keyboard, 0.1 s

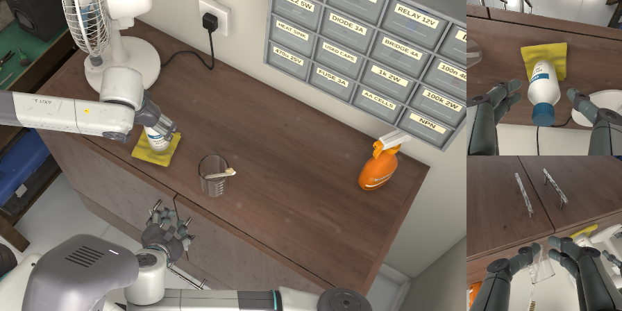R -127 1095 420, 13 68 72, -83 -32 45, 11, tips 0 -14 146, 12 14 146, -12 13 147. L -187 1047 647, 12 97 23, -89 0 46, 71, tips 0 45 145, 12 -43 147, -12 -44 147. Camera 1950, 1 88 48, 100 -1 0

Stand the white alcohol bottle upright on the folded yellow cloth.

L> a2 r18 s4
